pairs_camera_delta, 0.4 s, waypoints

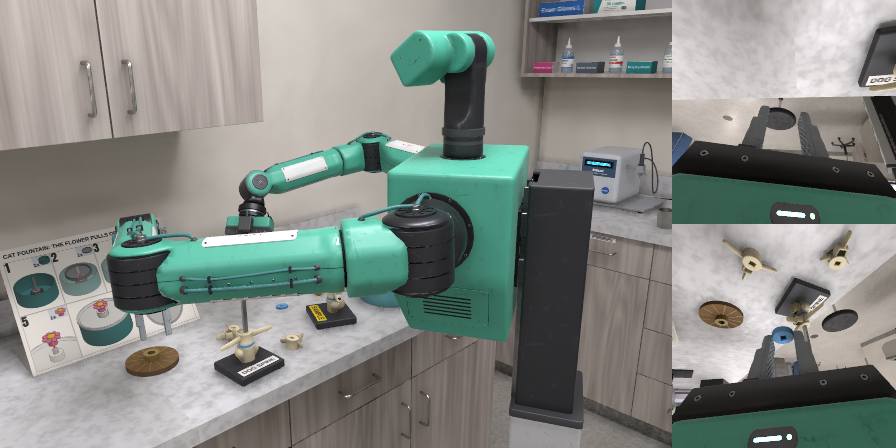R -222 102 1396, -8 95 -31, 98 2 -17, 26. L -364 218 1155, 22 96 -15, 90 -14 41, 38. Base. Camera 679, -3 -96 -28

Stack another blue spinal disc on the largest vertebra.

R: position x=+22 y=-40 z=-84 rotation rx=+0.6 ry=+24.1 rz=+7.0 grip=-7 | L: position x=+0 y=+0 z=+0 | base forward=+0 left=+0 turn_left=+0.0
